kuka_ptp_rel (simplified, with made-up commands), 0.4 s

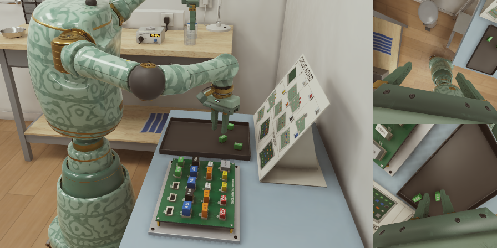R joints 97 41 -95 92 -123 102 145, 530 -223 75, -1 -1 -100, -81 58 0, 27. L joints 135 46 -98 107 163 -124 105, 428 211 317, 0 0 -100, 0 -100 0, 110. Torso joints 297. Base. Camera 461 -1264 654, -3 88 -48, 100 4 0

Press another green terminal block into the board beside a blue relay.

R: PTP_REL {A1 -1.77, A2 -4.65, A3 -0.08, A4 -4.36, A5 -0.45, A6 -2.02, A7 6.30}
